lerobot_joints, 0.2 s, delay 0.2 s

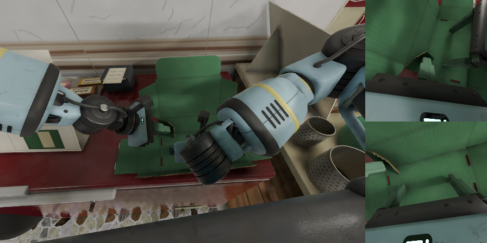R joints 129 20 -112 135 54 -88 123, 410 -72 18, 53 -3 -85, -7 -100 0, 110. L joints 155 21 -143 121 -5 -5 94, 466 9 54, 22 -67 -71, -97 -5 -25, 0. Torso joints 353. Base. Head -8 52. Camera 205 -10 425, 61 -9 -79, -14 -99 0
{"right_j1.pos": 128.8, "right_j2.pos": 20.2, "right_j3.pos": -111.6, "right_j4.pos": 134.8, "right_j5.pos": 53.8, "right_j6.pos": -88.3, "right_j7.pos": 123.4, "right_grip.pos": 100, "left_j1.pos": 154.9, "left_j2.pos": 20.8, "left_j3.pos": -142.7, "left_j4.pos": 121.0, "left_j5.pos": -5.3, "left_j6.pos": -4.8, "left_j7.pos": 94.0, "left_grip.pos": 0, "t1.pos": 353.1, "forward.pos": 0.0, "left.pos": 0.0, "turn_left.pos": 0.0, "pan.pos": -8.1, "tilt.pos": 52.1}

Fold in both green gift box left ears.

{"right_j1.pos": 127.7, "right_j2.pos": 20.1, "right_j3.pos": -112.5, "right_j4.pos": 133.7, "right_j5.pos": 53.5, "right_j6.pos": -87.7, "right_j7.pos": 123.6, "right_grip.pos": 100, "left_j1.pos": 154.6, "left_j2.pos": 20.6, "left_j3.pos": -142.5, "left_j4.pos": 120.1, "left_j5.pos": -5.2, "left_j6.pos": -4.2, "left_j7.pos": 94.0, "left_grip.pos": 0, "t1.pos": 352.6, "forward.pos": -0.1, "left.pos": 0.1, "turn_left.pos": 0.0, "pan.pos": -8.2, "tilt.pos": 52.1}
